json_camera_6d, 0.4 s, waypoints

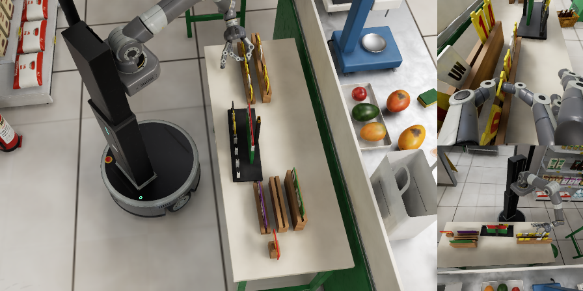R 118 -435 2213, 28 94 16, -96 29 -2, 0, tips 0 -28 175, 30 103 172, 0 -7 164, -30 103 172. Base. Camera 1798, -1 -49 -87
{"arm": {"position": [0.118, -0.435, 2.213], "rotation": [0.066, 0.152, -0.986, -0.957, 0.290, -0.019], "gripper": 0.000, "thumb": [0.000, -0.028, 0.175], "index": [0.030, 0.103, 0.172], "middle": [0.000, -0.007, 0.164], "ring": [-0.030, 0.103, 0.172]}, "base": [0.000, 0.000, 0.000]}

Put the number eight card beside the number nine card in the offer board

{"arm": {"position": [0.118, -0.438, 2.209], "rotation": [0.066, 0.152, -0.986, -0.957, 0.290, -0.019], "gripper": 0.000, "thumb": [0.000, -0.011, 0.169], "index": [0.030, 0.103, 0.172], "middle": [0.000, -0.018, 0.156], "ring": [-0.030, 0.103, 0.172]}, "base": [0.000, 0.000, 0.000]}
